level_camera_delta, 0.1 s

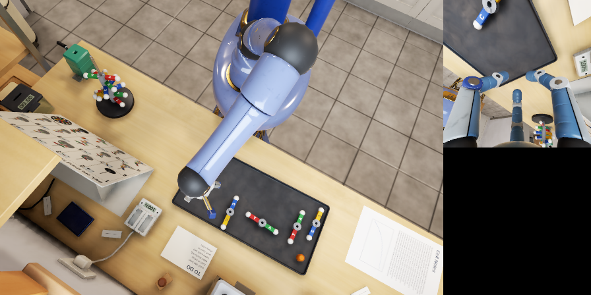R -18 840 222, 2 97 23, -100 1 8, 34, tips 0 -25 146, 22 13 147, -22 13 146. Base. Camera 961, 5 92 38, 100 -6 0

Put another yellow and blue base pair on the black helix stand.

R526513469499519501501t500499500i500500500m500500500 B500500500
